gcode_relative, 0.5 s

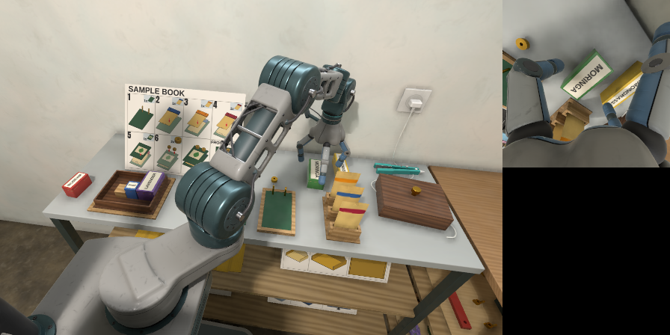R 600 -359 86, 0 1 -100, -1 -100 -1, 106, tips 0 -62 157, 124 0 138, 0 62 158, -124 0 138. Base. Camera -151 -226 662, 75 10 -65, 16 -99 3

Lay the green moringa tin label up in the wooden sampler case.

G91 G1 X0.6 Y1.7 Z-18.0 A-0.2 B0.2 C-0.1 S79.7
M100 (thumb) 0.0 14.7 0.7
M100 (middle) 0.0 -12.9 0.1
